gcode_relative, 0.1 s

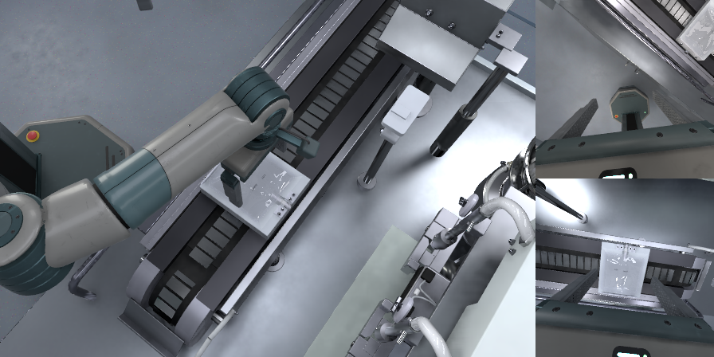R 683 -376 223, 0 0 -100, -71 -71 0, 123. L 523 -7 348, 0 0 -100, 0 -100 0, 128. Camera 646 -701 1053, 6 35 -93, 99 -15 1

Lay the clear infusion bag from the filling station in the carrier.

T1 G91 G1 X-6.5 Y-1.4 Z8.3 A0.0 B0.0 C0.0 S128.0
